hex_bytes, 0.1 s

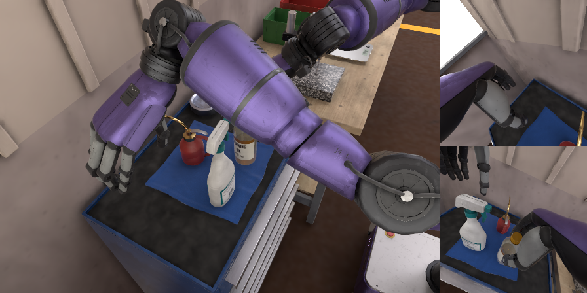R 38 638 651, -14 96 -23, -87 -1 50, 72, tips 26 32 218, 37 131 220, 6 130 220, -22 125 213, -48 129 191. L -241 560 486, -6 100 7, 76 0 65, 118, tips 27 -10 218, 37 -154 220, 7 -154 219, -22 -154 213, -48 -157 191. Camera 784, -5 74 67, 100 6 0

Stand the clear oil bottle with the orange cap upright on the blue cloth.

8307D46FF8008008005D480179D8008018698017FF8638018008578018008668028008008008008008004C7800800800800800800800800800800800800800800800
